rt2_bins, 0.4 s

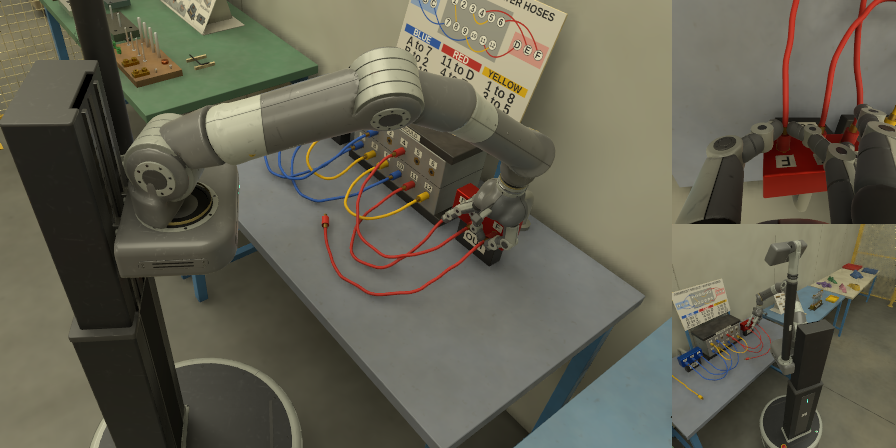R 721 92 122, -1 16 -99, -53 84 14, 4, tips 0 -13 175, 30 99 175, 0 14 176, -30 95 176. Base. Camera 227 -830 1026, 11 73 -67, 99 -11 5

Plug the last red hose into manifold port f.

0 126 128 133 128 128 128 212 128 96 140 128 148 114 128 166 147 128 149 115 128 128 128
